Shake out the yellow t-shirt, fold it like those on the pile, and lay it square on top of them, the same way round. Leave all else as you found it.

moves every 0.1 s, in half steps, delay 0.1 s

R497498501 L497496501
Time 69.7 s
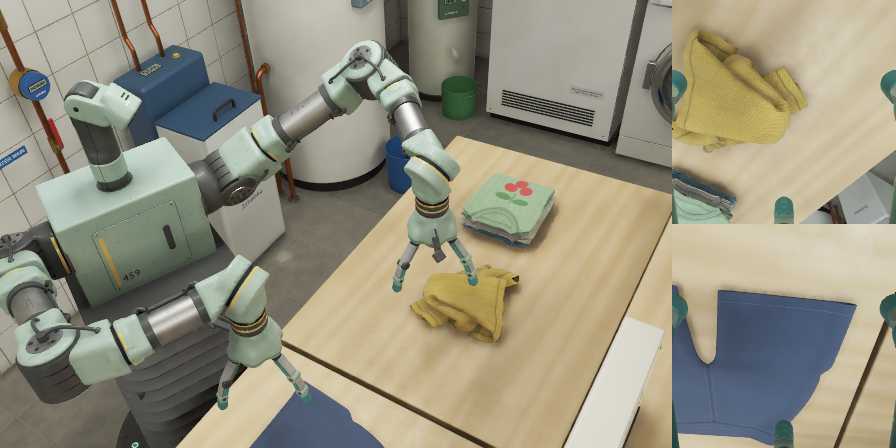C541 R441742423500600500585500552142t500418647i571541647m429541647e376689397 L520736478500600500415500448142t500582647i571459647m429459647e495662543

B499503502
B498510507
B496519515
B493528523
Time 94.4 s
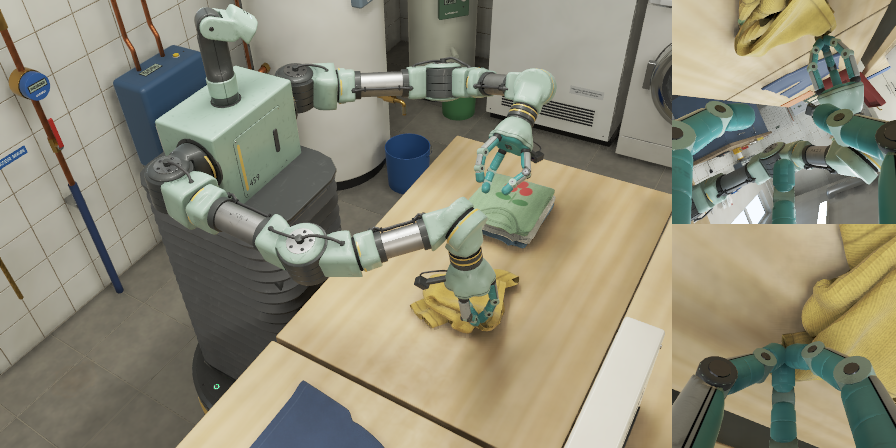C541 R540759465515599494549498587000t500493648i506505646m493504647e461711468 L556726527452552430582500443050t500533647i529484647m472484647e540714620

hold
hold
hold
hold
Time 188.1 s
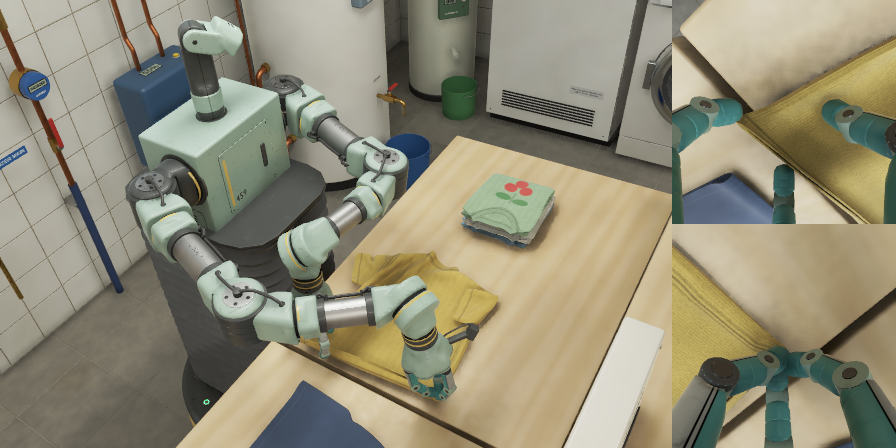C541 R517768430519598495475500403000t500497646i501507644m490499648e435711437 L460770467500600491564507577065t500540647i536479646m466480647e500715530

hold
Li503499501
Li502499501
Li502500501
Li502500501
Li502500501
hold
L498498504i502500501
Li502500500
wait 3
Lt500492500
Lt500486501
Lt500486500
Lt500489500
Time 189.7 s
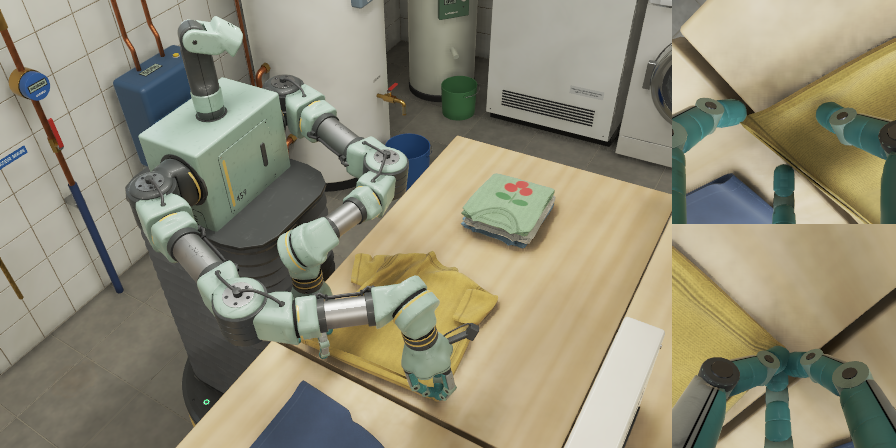C541 R517768430519598495475500403000t500497646i501507644m490499648e435711437 L460770467500600491564507577058t500532647i534480647m466480647e500715530

hold
hold
hold
hold
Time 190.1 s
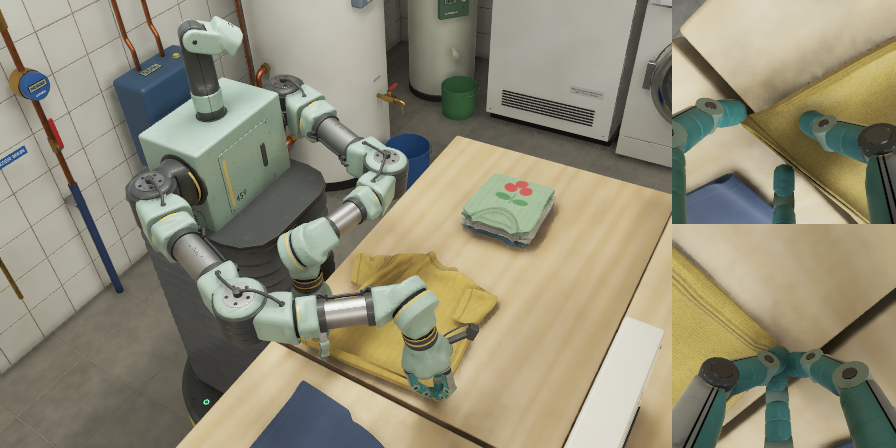C541 R517768430519598495475500403000t500497646i501507644m490499648e435711437 L460770467500600491564507577051t500522647i534480647m466480647e500715530

hold
L506498502
L512500503
L518500503
L521502502
L521502502
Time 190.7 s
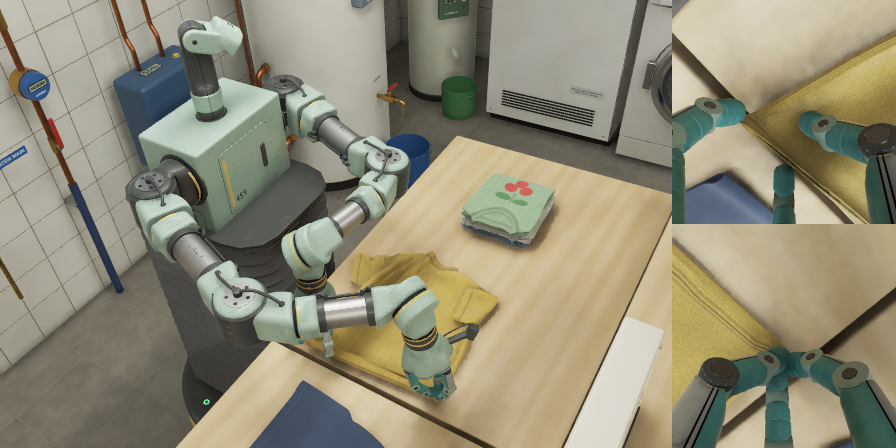C541 R517768430519598495475500403000t500497646i501507644m490499648e435711437 L462771467500600491564507577052t500521647i535480647m466480647e500715530

L518502503
L511498505
hold
hold
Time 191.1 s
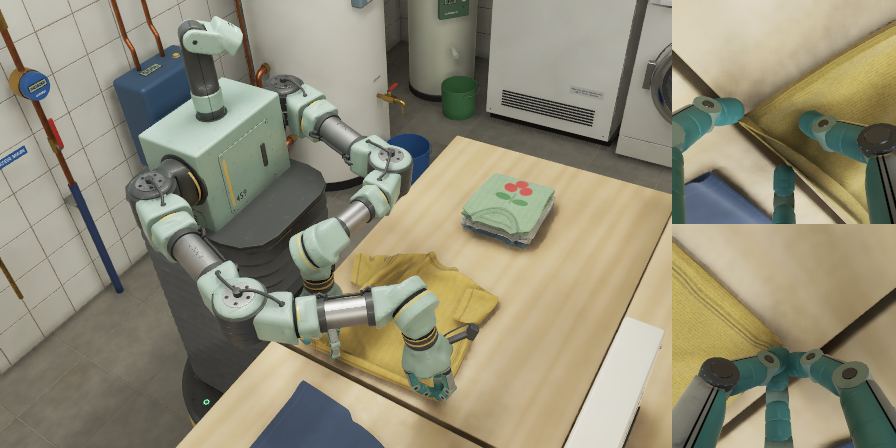C541 R517768430519598495475500403000t500497646i501507644m490499648e435711437 L465771467500600491564507577053t500521647i536480647m466480647e502715532

hold
L501498503
L501502503
L501504503
L499506502
L499506502
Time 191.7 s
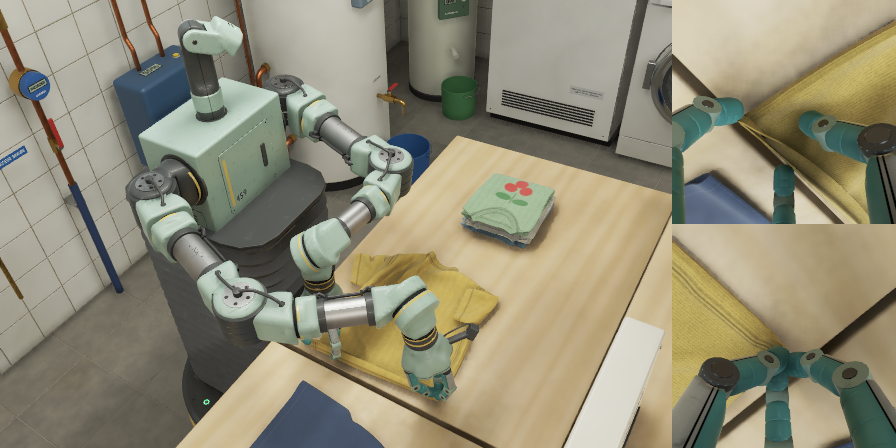C541 R517768430519598495475500403000t500497646i501507644m490499648e435711437 L465772467500600491564507577053t500521647i536480647m466480647e502715532

L497506501
L499506502
L499506502
L499508502
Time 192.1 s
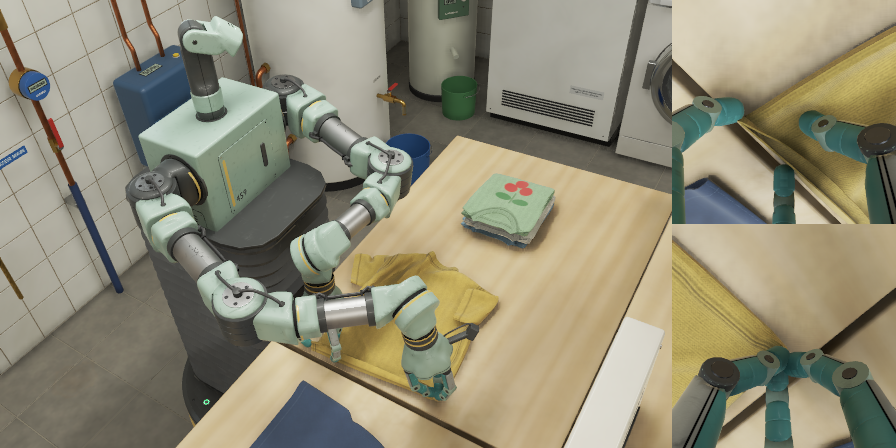C541 R517768430519598495475500403000t500497646i501507644m490499648e435711437 L465774467500600491564507577053t500521647i536480647m466480647e502716532

L499508502
R499498502
L499504502
hold
hold
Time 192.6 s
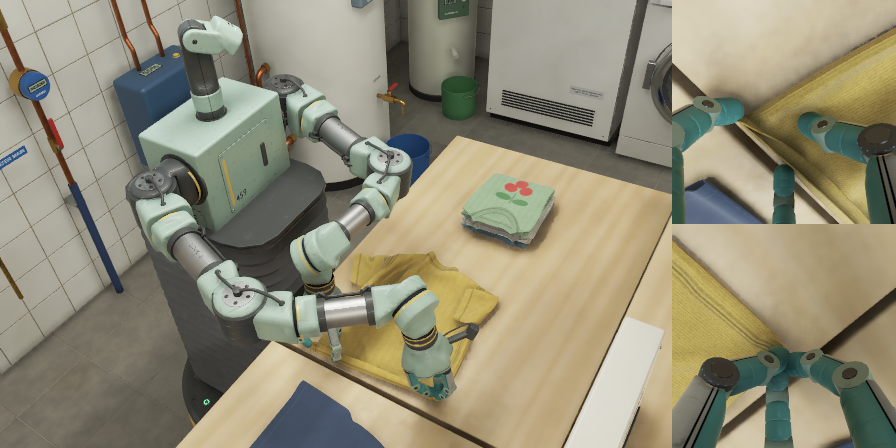C541 R517768430519598495475500403000t500497646i501507644m490499648e435711437 L465774467501600491563506577052t500520646i536480647m466480647e502717532

Li511493500
Li514491500
hold
hold
hold
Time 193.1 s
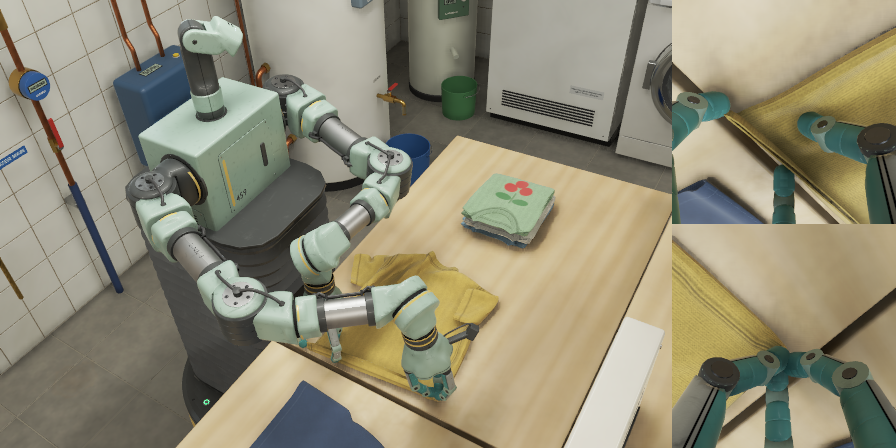C541 R517768430519598495475500403000t500497646i501507644m490499648e435711437 L465774467501600491563506577059t500520646i546473647m466480647e502717532

Lt500501500
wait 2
Li504499500
Li507498500
Li510497499
Li512496499
Li512496498
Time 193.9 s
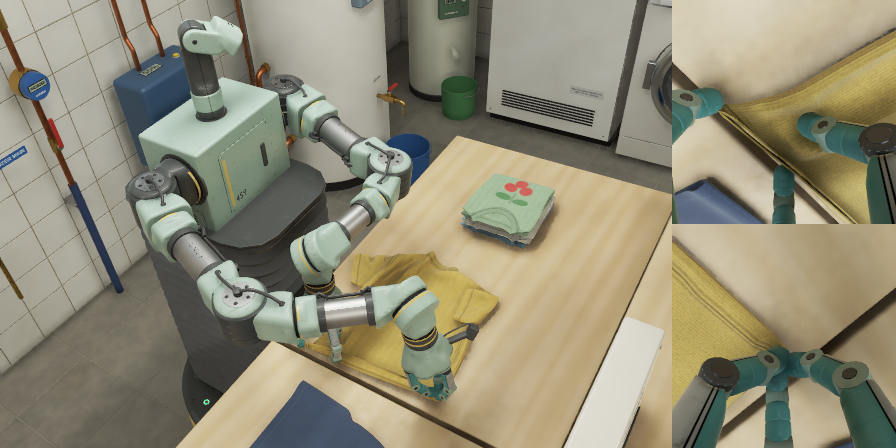C541 R517768430519598495475500403000t500497646i501507644m490499648e435711437 L465774467500600491563507577063t500520646i551471647m466480647e502717532

Li503499499
Li498500500
Li497500500
hold
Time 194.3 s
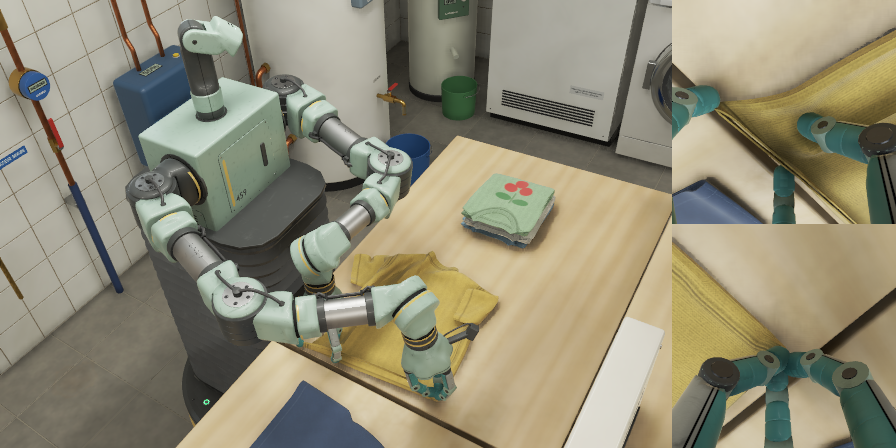C541 R517768430519598495475500403000t500497646i500507644m490498648e435711437 L465774467500600491563506577063t500520646i551471646m466480647e502717532

hold
Li501500500
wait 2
Li497502500
Li487508500
hold
Li489507500
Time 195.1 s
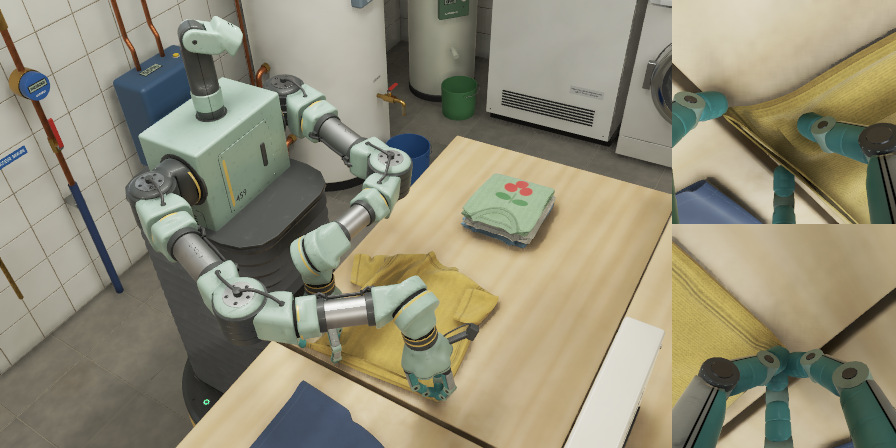C541 R517768430519598495475500403000t500497646i500507644m490499648e435711437 L465774467500600491563506577058t500520646i543474646m466480647e502717532

Li490507500
Li492505500
hold
hold
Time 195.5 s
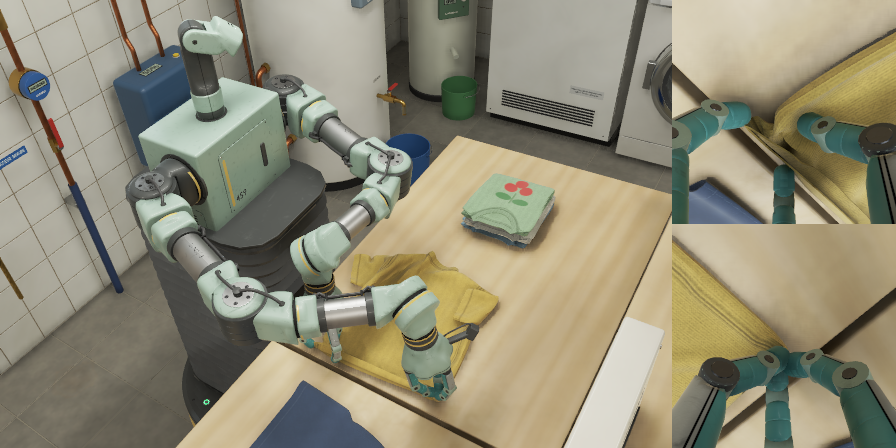C541 R517768430519598495475500403000t500497646i500507644m490499648e435711437 L465774467500600491564506577047t500520646i530483646m466480647e502717532

hold
hold
L492496503
L487490505
L480484507
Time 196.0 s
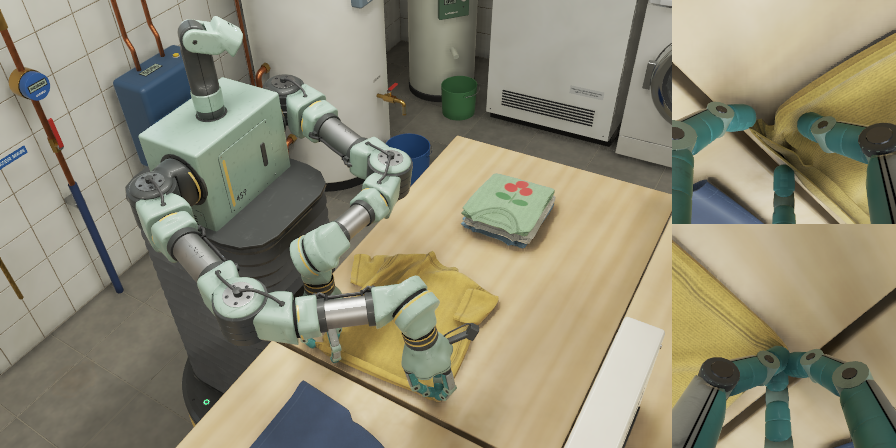C541 R517768430519598495475500403000t500497646i500507644m490499648e435711437 L464774467500600491564506577046t500521646i528484646m466480647e501717531

Ri477480477 L479478509
L479476509
L481480510
L486486507
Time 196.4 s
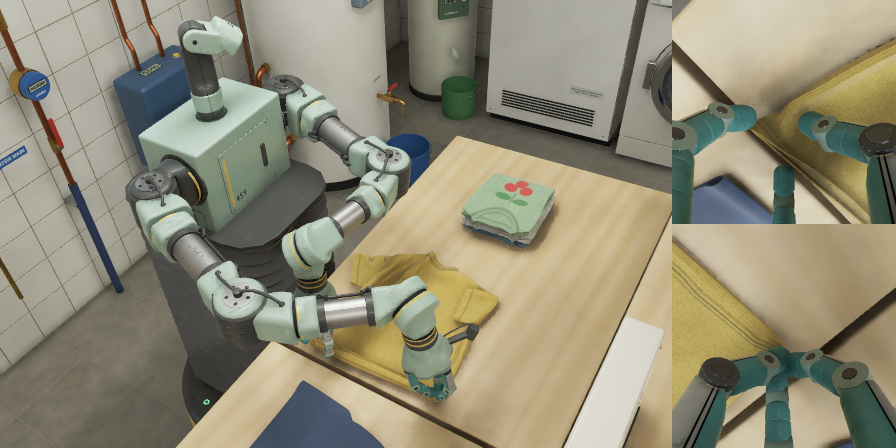C541 R517768430519598495475500403000t500497646i500507644m490499648e435711437 L461771468500600491564507577046t500521646i527484646m466480647e501715531

hold
L499498502
hold
hold
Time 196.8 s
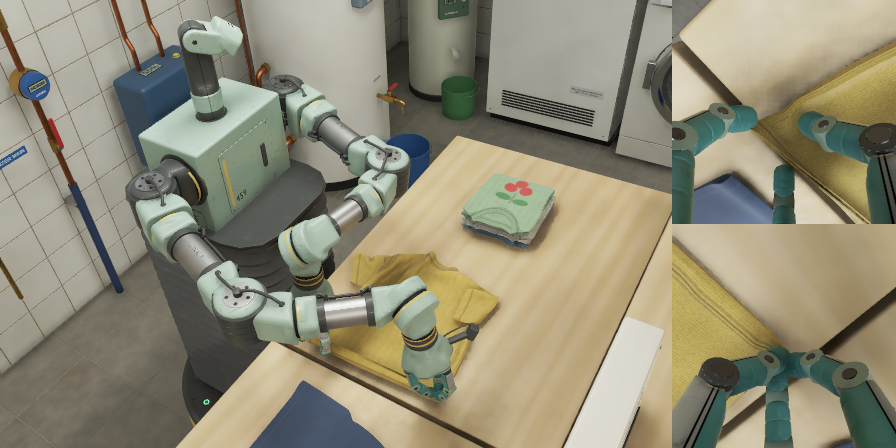C541 R517768430519598495475500403000t500497646i500507644m490498648e435711437 L460770468500600491564507577045t500521646i527484646m466480647e501714531

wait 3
Lt500508501i495503501m494496500
Lt500517502i494504502m487493500
Lt500518501i486509494
Lt500517500i486509493
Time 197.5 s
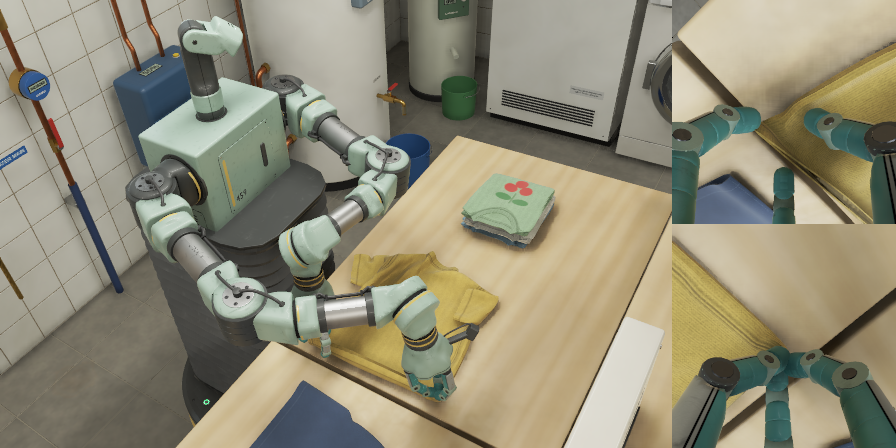C541 R517768430519598495475500403000t500497646i500507644m490498648e435711437 L460770468500600491564507577052t500529647i523486647m460477647e501714531

Lt500517499i486508493
Lt500514499i487507492
Li487507491
Li488507490
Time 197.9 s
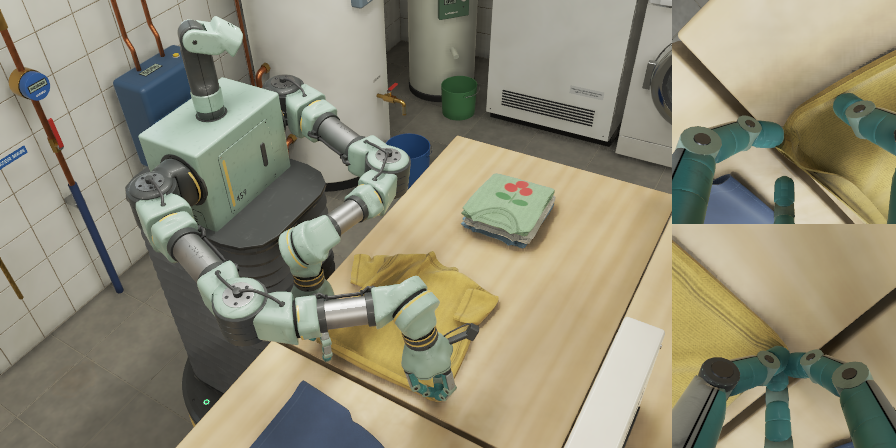C541 R517768430519598495475500403000t500497646i500507644m490499648e435711437 L460770468500600491564507577059t500551647i506496639m453473647e501714531

Li489506491
Li491506492
hold
hold
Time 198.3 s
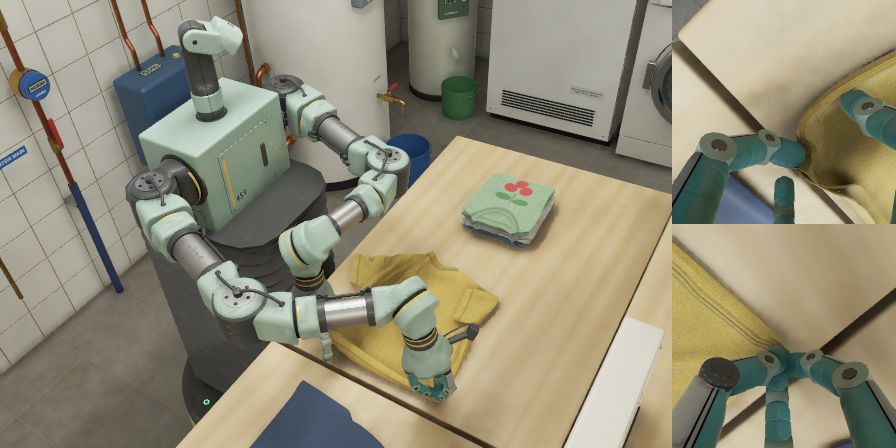C541 R517768430519598495475500403000t500497646i500507644m490499648e435711437 L460770468500600491564507577063t500554647i491505627m453473647e501714531

hold
hold
hold
Lt500499500
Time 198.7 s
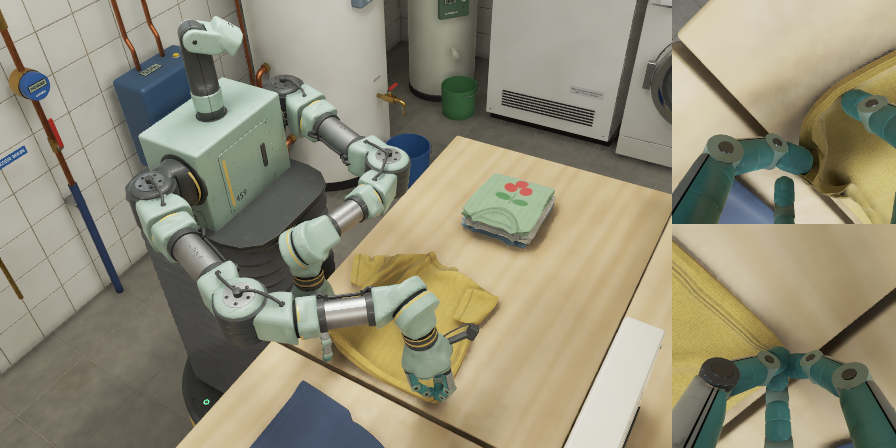C541 R517768430519598495475500403000t500497646i500507644m490498647e435711437 L460770468500600491564507577065t500554647i490507625m453473647e501714531

Lt500497500
Lt500497499
Lt500497499
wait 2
L495496507
L488496508
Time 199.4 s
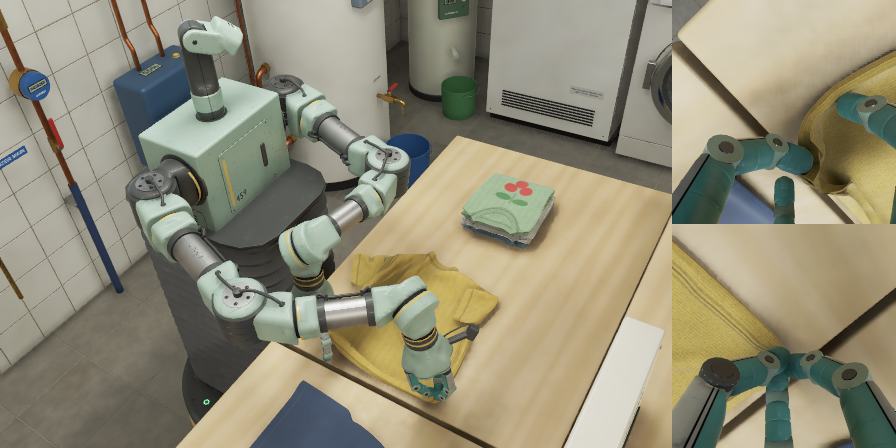C541 R517768430519598495475500403000t500497646i500507644m490498647e435711437 L460770468500600491564507577062t500550646i489507625m453473647e501714531

L483496510t500499500
L478498511
L478498512t500498499
L474496515
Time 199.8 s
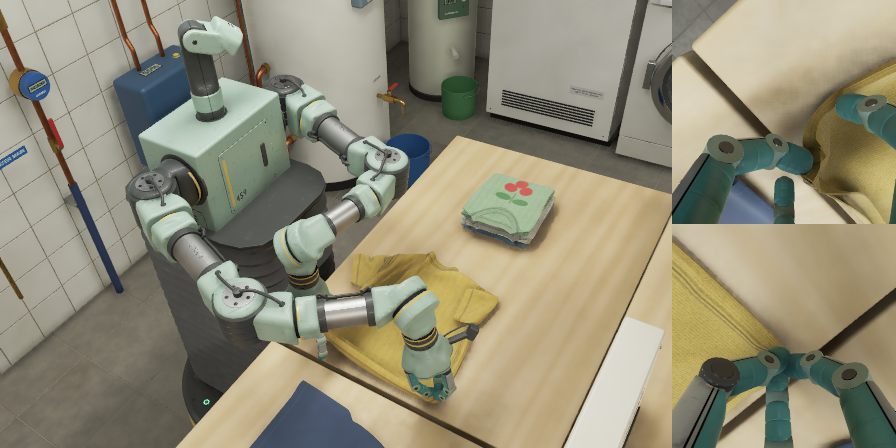C541 R517768430519598495475500403000t500497646i500507644m490498647e435711437 L457770469500600491564507577062t500550646i489507625m453473647e500715530

L474496515
L475494514
L478496512
L501498503
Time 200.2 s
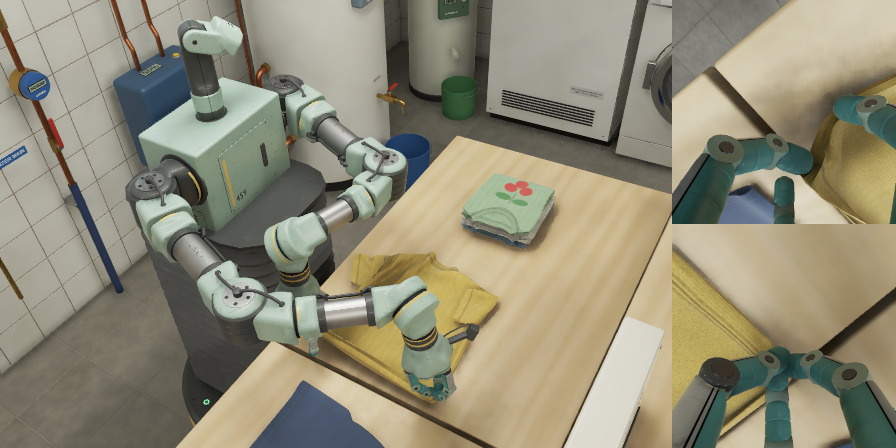C541 R517768430519598495475500403000t500497646i500507644m490498647e435711437 L453770471500600491564507577061t500548645i489507625m453473647e499715529

Lt500499500
Lt500498499
hold
Lt500498499
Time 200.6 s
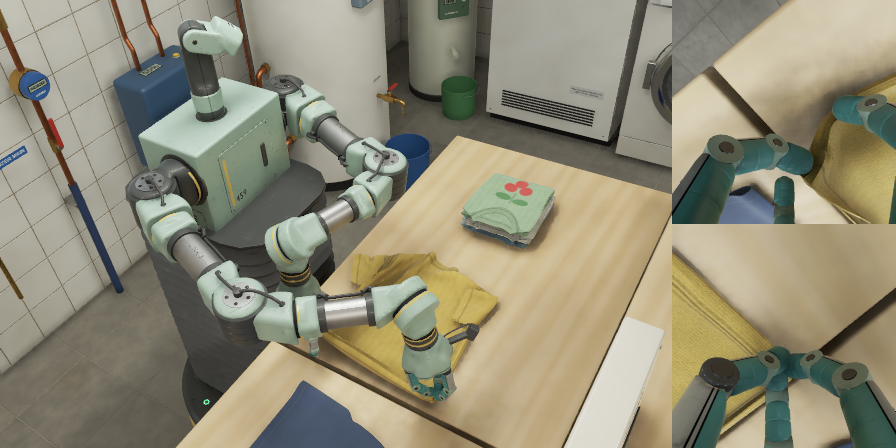C541 R517768430519598495475500403000t500497646i500507644m490498647e435711437 L454770471500600491564507577060t500547644i489507625m453473647e499715529

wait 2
L494498504t500499499
L489498506
L484498507t500498499
L484496507t500498499
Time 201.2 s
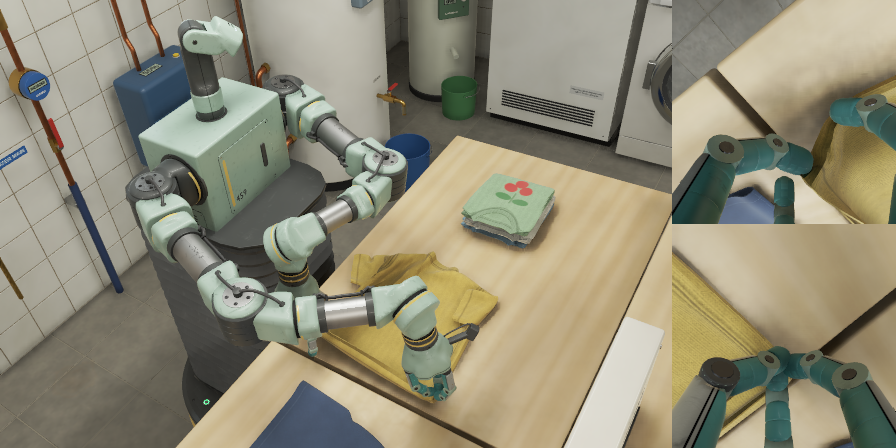C541 R517768430519598495475500403000t500497646i500507644m490498647e435711437 L452770472500600491564507577058t500545643i489507625m453473647e499715529

L482496508
L479498509t500499499
L477498510t500499499
L478498511t500499499
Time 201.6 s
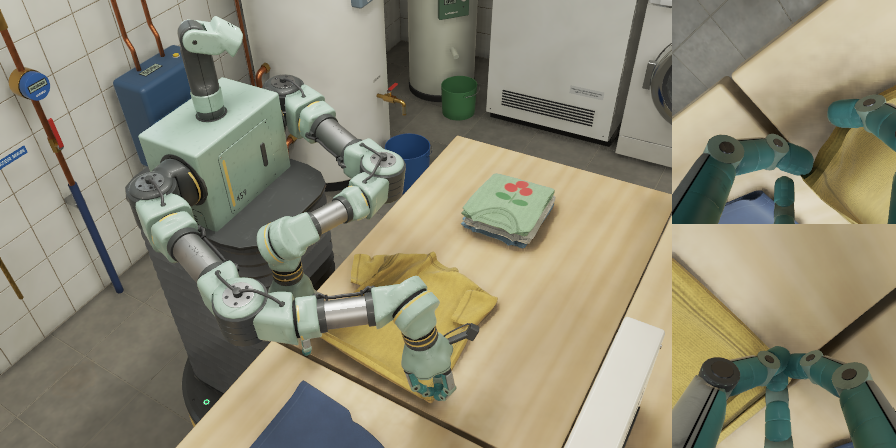C541 R517768430519598495475500403000t500497646i500507644m490498647e435711437 L449770472500600491564507577057t500543641i489507625m453473647e498715528

L483496510t500499499
L485498509t500499499
Lt500499499
L494498504t500499499
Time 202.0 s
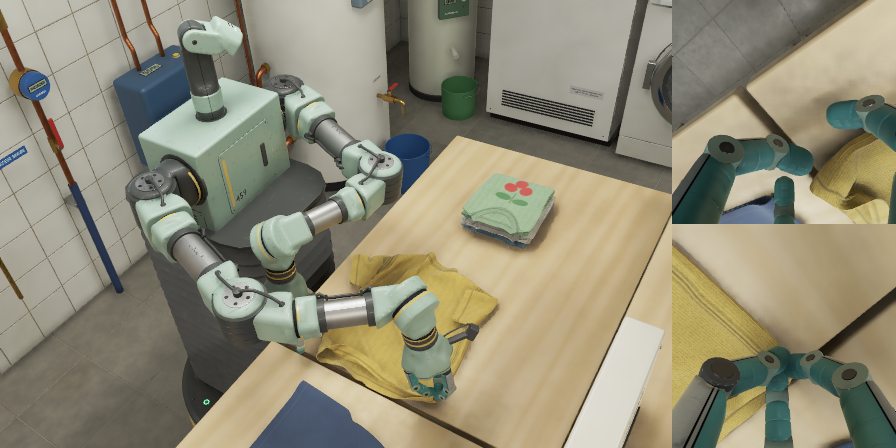C541 R517768430519598495475500403000t500497646i499507644m490498647e435711437 L446770474500600491564507577056t500542640i489507625m453473647e497715528

hold
hold
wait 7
L507484505501504498500t500513505i515491514m503501500
L512468507503508497500t500522508i530482522m510505500
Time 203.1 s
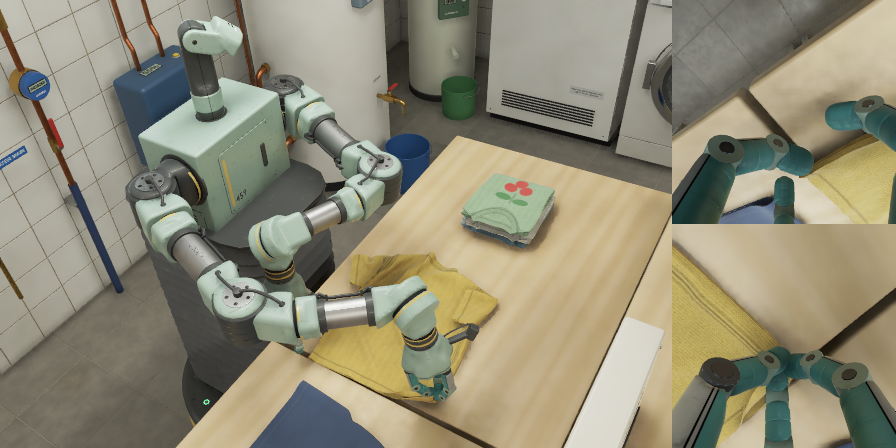C541 R517768430519598495475500403000t500497646i499507644m490498647e435711437 L446770474500600491564507577056t500541639i489507625m453473647e496716527

L519452508504512495500t500519506m510506500
L522444509506516496500t500511502m510506500
L530444512507518494500t500506500m511506500
L538448513507518494500t500501499m511506500
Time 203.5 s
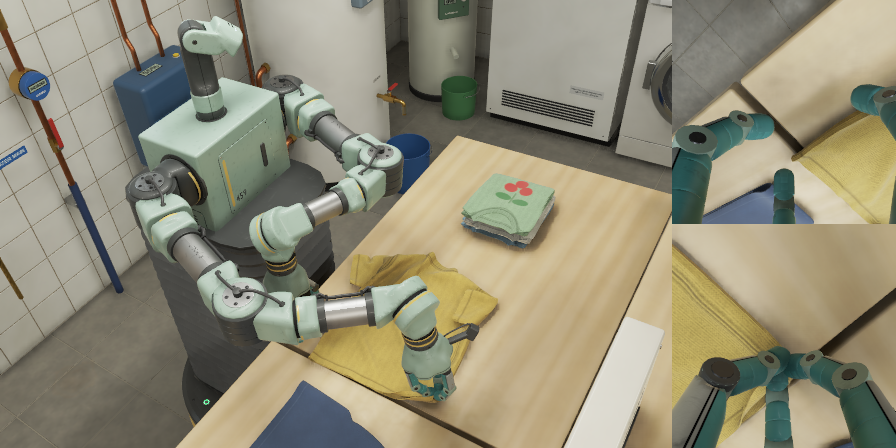C541 R517768430519598495475500403000t500497646i499507644m490498647e435711437 L449763475502600493569503573067t500562647i517490646m463479647e497709528

L544458514504520495500t500491499m511506500
L548468515503524497500t500483500m511506500
L554476516503526497500t500484500m505503500
L559480515503528499500t500488500m505503500
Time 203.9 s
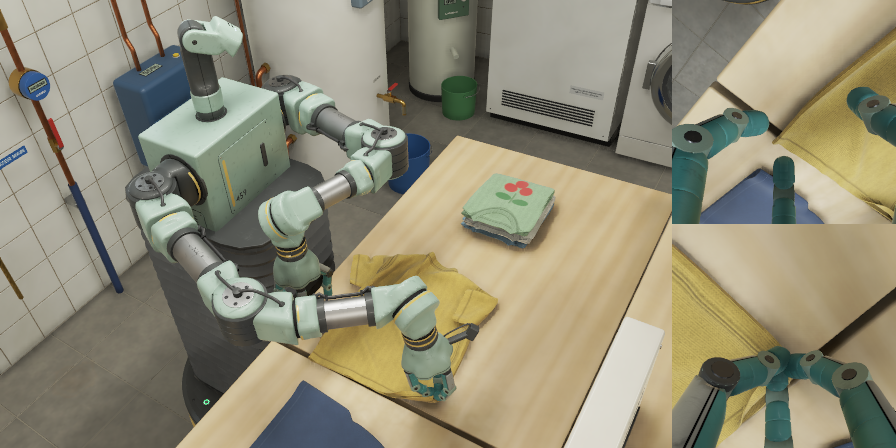C541 R517768430519598495475500403000t500497646i499507644m490498647e435711437 L456756477504600496577499563054t500555647i519489647m475486647e501701531

L569480511503530499500t500488500
L576482509502532501500t500488500
L585482509502532501500t500488500
L589484508500532500500t500488500
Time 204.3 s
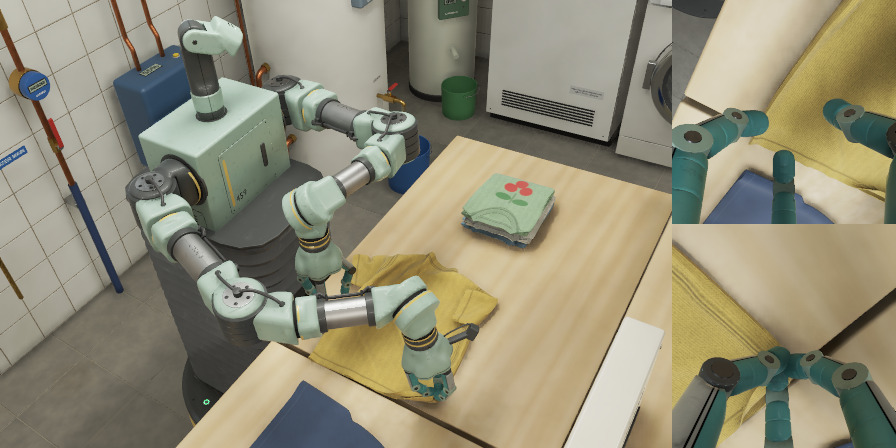C541 R517768430519598495475500403000t500497646i499507644m490498647e435711437 L468752478504600497588498548040t500539647i519489647m480488647e507696537

L592486507501532498500t500488500
L595490506501534498500t500497499i496503498m505503498
L598492510503534499500t500492497i487507494m513508494
L597494511503536499500t500498499i498501499m502501499
